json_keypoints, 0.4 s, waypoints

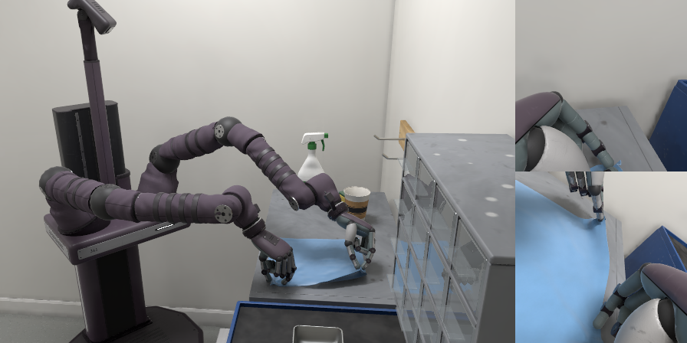R 760 155 15, 0 0 -100, 87 50 0, 13, tips 15 21 140, 15 62 140, 6 35 80, -9 32 70, -22 32 63. L 892 342 50, 48 -46 -75, -68 -74 1, 0, tips 15 -34 141, 15 -49 142, 7 -37 68, -9 -35 60, -23 -35 54. Camera 1589 -551 726, -74 58 -34, 62 78 -2
{"right": {"points": [759.3, 154.0, 134.8, 745.4, 146.3, 14.7, 773.9, 162.8, 14.9], "thumb": [15.2, 20.6, 139.5], "index": [15.0, 62.1, 140.3], "middle": [6.3, 35.0, 79.9], "ring": [-9.1, 32.0, 70.3], "little": [-22.4, 31.7, 62.9]}, "left": {"points": [834.4, 397.1, 139.4, 885.7, 334.7, 50.1, 899.2, 349.5, 49.8], "thumb": [15.0, -33.9, 140.8], "index": [14.7, -48.5, 142.3], "middle": [7.3, -36.9, 68.1], "ring": [-8.8, -35.3, 59.8], "little": [-22.7, -34.6, 53.9]}}

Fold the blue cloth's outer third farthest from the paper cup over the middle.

{"right": {"points": [766.7, 158.9, 130.6, 755.7, 152.5, 10.6, 777.5, 165.1, 10.6], "thumb": [15.0, 25.7, 139.7], "index": [15.2, 56.0, 141.1], "middle": [6.0, 35.7, 79.3], "ring": [-9.1, 32.7, 69.8], "little": [-22.4, 31.9, 62.5]}, "left": {"points": [834.5, 397.4, 139.3, 885.8, 335.0, 50.0, 899.3, 349.7, 49.7], "thumb": [15.8, -44.9, 137.7], "index": [16.5, -37.7, 138.0], "middle": [7.2, -36.9, 68.0], "little": [-22.7, -34.5, 54.0]}}
